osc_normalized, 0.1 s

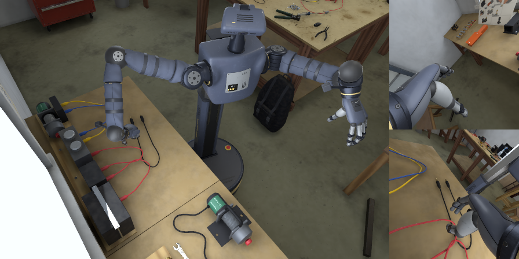R 109 -558 113, -6 -6 -100, -71 70 0, 35, tips 15 22 124, 24 72 126, 6 71 126, -10 40 66, -22 39 60. L 586 170 461, 0 0 -100, -100 0 0, 96, tips 15 12 123, 21 -106 124, 4 -106 125, -13 -107 122, -28 -104 102. Base. Camera 962 -593 1248, -56 26 -79, 36 93 5

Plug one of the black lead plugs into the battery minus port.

[-0.107, 0.021, -0.022, 0.006, -0.008, -0.101, 0.27, 0.000, 0.000, 0.000, 0.000, 0.000, 0.000, 0.000, 0.000, 0.000, 0.000, 0.000, 0.000, 0.000, 0.000, 0.000, 0.000, 0.000, 0.000, 0.000, 0.000, 0.000, -1.00, 0.000, 0.000, 0.000, 0.000, 0.000, 0.000, 0.000, 0.000, 0.000, 0.000, 0.000, 0.000, 0.000, 0.000, 0.000, 0.000, 0.000, 0.000]
